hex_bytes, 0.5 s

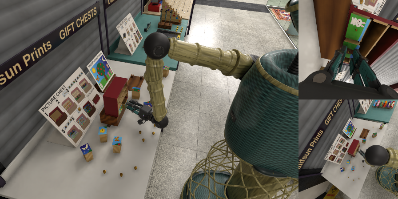R -71 878 937, -82 0 57, 0 -100 0, 20. Base. Camera 987, 3 66 75, 100 -5 0

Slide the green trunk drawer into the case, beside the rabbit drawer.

822803857800800800D29800800800
